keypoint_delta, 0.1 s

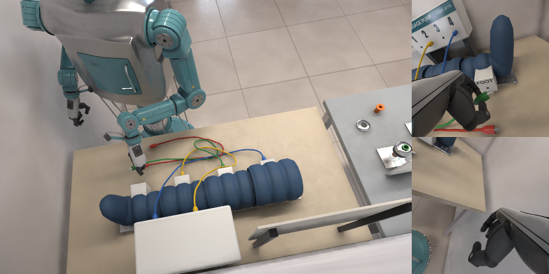R -652 1057 642, 7 99 16, -38 17 -91, 16, tips 17 25 106, 17 69 108, 7 44 74. L -362 1031 372, -29 95 -9, -55 -9 83, 4, tips 18 -33 106, 19 -60 108, 6 -45 63. Base. Camera 1928, -6 90 44, 100 7 0

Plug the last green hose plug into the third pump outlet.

R500500500502499504498500496t499500500i500500500m500500500 L511480496499498490498498500t501492496i501510495m500500500 B500500500
